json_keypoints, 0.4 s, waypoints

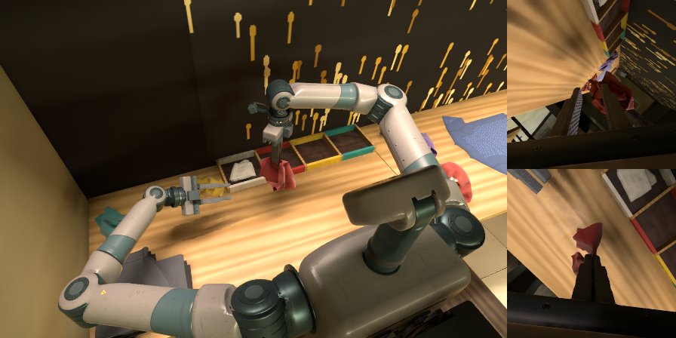R 574 -30 315, 0 0 -100, 66 -76 0, 2. L 584 155 208, 6 -93 -35, 74 -20 65, 35. Base. Camera -118 326 1097, 63 -25 -73, -37 -93 -1
{"right": {"points": [574.6, -30.0, 435.3, 567.0, -21.9, 315.3, 581.6, -38.6, 315.3]}, "left": {"points": [577.7, 267.4, 250.6, 604.5, 149.8, 225.9, 564.2, 160.9, 190.5]}, "base": [0.0, 0.0, 0.000]}

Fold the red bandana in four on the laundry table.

{"right": {"points": [571.9, -34.6, 450.9, 563.8, -27.7, 331.0, 579.3, -40.4, 330.9]}, "left": {"points": [577.6, 267.9, 252.9, 595.5, 146.6, 241.8, 570.6, 159.6, 194.7]}, "base": [-0.1, -0.1, 0.000]}
